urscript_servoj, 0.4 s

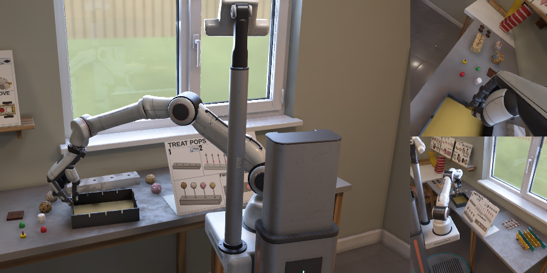R joints -59 49 62 -5 56 -49, 419 656 79, 4 -25 -97, 7 97 -25, 0, tips 21 56 176, 36 72 178, 9 75 178, -14 61 80, -31 59 72. Torso joints 481. Base. Camera -1197 548 832, 92 -24 -30, -25 -97 2
servoj([-1.0227, 0.8478, 1.0845, -0.0791, 0.9764, -0.8580])
rq_move(255)
set_thumb([0.021, 0.056, 0.176])
set_index([0.036, 0.072, 0.178])
set_middle([0.009, 0.075, 0.178])
set_ring([-0.014, 0.061, 0.080])
set_little([-0.031, 0.059, 0.072])
set_torso([0.481])
set_base([0.000, 0.000, 0.0000])

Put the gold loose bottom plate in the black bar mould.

servoj([-1.0203, 0.8476, 1.0843, -0.0827, 0.9829, -0.8636])
rq_move(252)
set_thumb([0.021, 0.053, 0.176])
set_index([0.036, 0.076, 0.179])
set_middle([0.009, 0.077, 0.178])
set_ring([-0.014, 0.060, 0.079])
set_little([-0.030, 0.059, 0.072])
